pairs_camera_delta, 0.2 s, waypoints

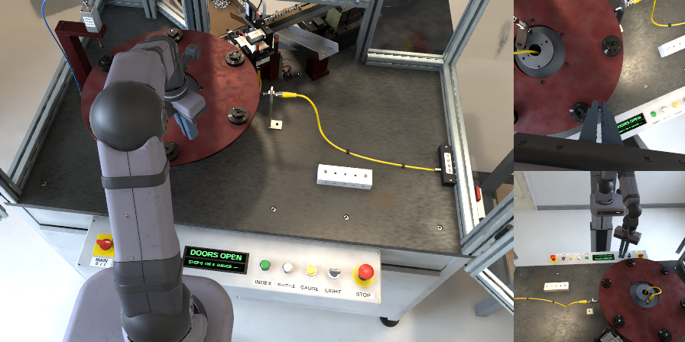R -159 -94 1067, 7 44 90, 78 54 -32, 8. Camera 1907, 1 -52 -85

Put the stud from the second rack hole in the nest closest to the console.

position x=-25 y=+2 z=+3 rotation rx=+0.2 ry=+1.2 rz=+2.6 grip=-2
